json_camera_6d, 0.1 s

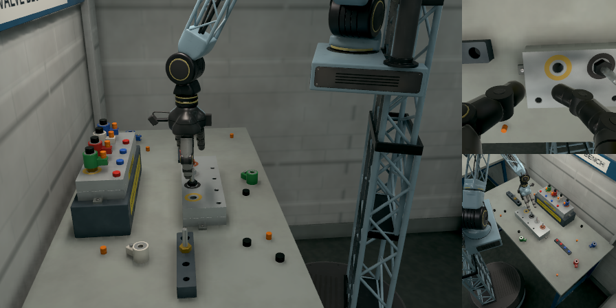R -118 35 1211, -1 93 37, -2 -37 93, 29, tips 0 -28 176, 30 125 157, 0 25 178, -30 125 157. Base. Camera 684, 1 -92 -39
{"arm": {"position": [-0.118, 0.035, 1.211], "rotation": [-1.000, -0.001, -0.020, -0.018, -0.373, 0.928], "gripper": 0.029, "thumb": [0.000, -0.028, 0.176], "index": [0.030, 0.125, 0.157], "middle": [0.000, 0.025, 0.178], "ring": [-0.030, 0.125, 0.157]}, "base": [0.000, 0.000, 0.000]}

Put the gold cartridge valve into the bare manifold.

{"arm": {"position": [-0.118, 0.057, 1.166], "rotation": [-0.897, 0.167, -0.410, -0.442, -0.337, 0.831], "gripper": 0.027, "thumb": [0.000, -0.027, 0.176], "index": [0.030, 0.125, 0.157], "middle": [0.000, 0.023, 0.178], "ring": [-0.030, 0.124, 0.157]}, "base": [0.000, 0.000, 0.000]}
